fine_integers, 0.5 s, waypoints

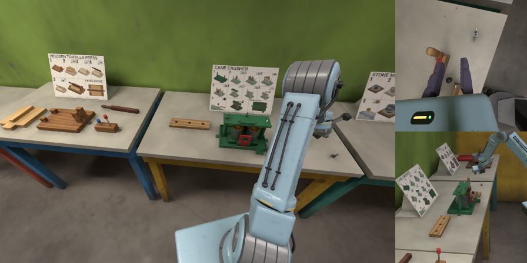R 384 -528 158, 7 -71 -70, -99 -13 2, 32. Base. Camera 20 166 695, 69 -16 -71, -22 -97 0
38407,-52850,15792,18759,-16331,7697,3219,0,0,0

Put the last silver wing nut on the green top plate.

33300,-62974,4528,17205,-17221,7675,3218,6,3,4
